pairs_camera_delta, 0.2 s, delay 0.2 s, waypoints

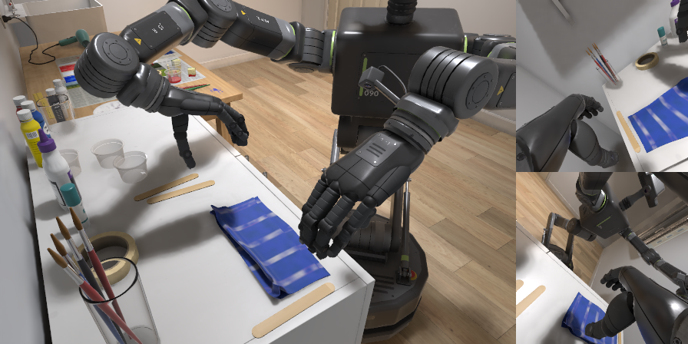R -80 -41 659, 29 83 48, 83 -46 31, 80, tips 15 0 124, 21 94 126, 4 95 125, -13 95 122, -27 94 107. L 104 74 481, -12 86 50, 85 -17 49, 80, tips 15 1 124, 21 -94 125, 4 -94 125, -12 -95 122, -28 -96 107. Camera 482, -4 -82 -58

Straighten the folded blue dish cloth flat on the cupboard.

R: position x=-9 y=+34 z=+8 rotation rx=+1.3 ry=-5.2 rz=+8.2 grip=+1 thumb thumb_x=+0 thumb_y=+0 thumb_z=+0 index index_x=+0 index_y=+0 index_z=+0 ring ring_x=+0 ring_y=+1 ring_z=+0 little little_x=+0 little_y=+2 little_z=+0 | L: position x=-14 y=+12 z=+34 rotation rx=+2.5 ry=+3.0 rz=-3.6 grip=+1 thumb thumb_x=+0 thumb_y=+0 thumb_z=+0 index index_x=+0 index_y=+0 index_z=+0 middle middle_x=+0 middle_y=+1 middle_z=+0 ring ring_x=+0 ring_y=+0 ring_z=+0 little little_x=-1 little_y=+1 little_z=+0
